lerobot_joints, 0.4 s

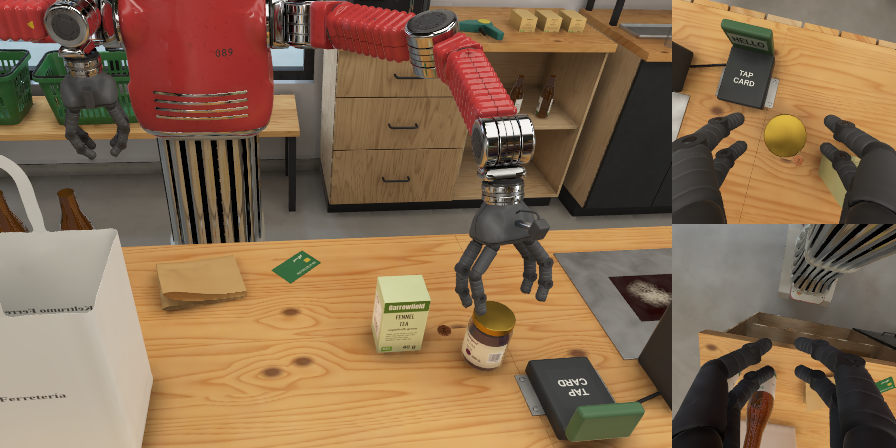R joints 112 49 -92 135 108 -90 -17, 329 -168 190, 0 0 -100, -21 98 0, 24, tips 18 -20 147, 18 20 147, -18 20 146, -18 -20 147. L joints 106 41 -116 47 103 -61 106, 734 491 146, 40 8 -91, 21 -98 0, 89, tips 18 52 146, 18 -52 146, -18 -52 146, -18 53 147. Torso joints 447. Camera 1302 134 730, -79 13 -60, 12 99 5
{"right_j1.pos": 111.9, "right_j2.pos": 49.4, "right_j3.pos": -91.8, "right_j4.pos": 135.1, "right_j5.pos": 107.6, "right_j6.pos": -90.3, "right_j7.pos": -16.7, "right_grip.pos": 19, "right_thumb_x.pos": 18.4, "right_thumb_y.pos": -20.4, "right_thumb_z.pos": 146.7, "right_index_x.pos": 18.4, "right_index_y.pos": 20.0, "right_index_z.pos": 147.0, "right_middle_x.pos": -18.4, "right_middle_y.pos": 20.2, "right_middle_z.pos": 146.5, "right_ring_x.pos": -18.4, "right_ring_y.pos": -19.9, "right_ring_z.pos": 146.6, "left_j1.pos": 105.9, "left_j2.pos": 41.5, "left_j3.pos": -116.2, "left_j4.pos": 47.0, "left_j5.pos": 102.5, "left_j6.pos": -60.9, "left_j7.pos": 106.3, "left_grip.pos": 70, "left_thumb_x.pos": 18.4, "left_thumb_y.pos": 52.2, "left_thumb_z.pos": 146.4, "left_index_x.pos": 18.4, "left_index_y.pos": -52.4, "left_index_z.pos": 146.5, "left_middle_x.pos": -18.4, "left_middle_y.pos": -52.4, "left_middle_z.pos": 146.5, "left_ring_x.pos": -18.4, "left_ring_y.pos": 52.8, "left_ring_z.pos": 146.6, "t1.pos": 447.3}

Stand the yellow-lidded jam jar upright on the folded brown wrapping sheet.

{"right_j1.pos": 111.6, "right_j2.pos": 49.4, "right_j3.pos": -92.0, "right_j4.pos": 135.1, "right_j5.pos": 107.3, "right_j6.pos": -90.1, "right_j7.pos": -16.7, "right_grip.pos": 19, "right_thumb_x.pos": 18.4, "right_thumb_y.pos": -20.4, "right_thumb_z.pos": 146.6, "right_index_x.pos": 18.4, "right_index_y.pos": 19.8, "right_index_z.pos": 147.0, "right_middle_x.pos": -18.4, "right_middle_y.pos": 20.7, "right_middle_z.pos": 146.8, "right_ring_x.pos": -18.4, "right_ring_y.pos": -19.8, "right_ring_z.pos": 147.0, "left_j1.pos": 101.3, "left_j2.pos": 41.2, "left_j3.pos": -118.0, "left_j4.pos": 47.6, "left_j5.pos": 103.0, "left_j6.pos": -54.9, "left_j7.pos": 107.5, "left_grip.pos": 60, "left_thumb_x.pos": 18.4, "left_thumb_y.pos": 50.2, "left_thumb_z.pos": 146.4, "left_index_x.pos": 18.4, "left_index_y.pos": -48.5, "left_index_z.pos": 146.4, "left_middle_x.pos": -18.4, "left_middle_y.pos": -48.5, "left_middle_z.pos": 146.4, "left_ring_x.pos": -18.4, "left_ring_y.pos": 49.0, "left_ring_z.pos": 146.6, "t1.pos": 449.2}
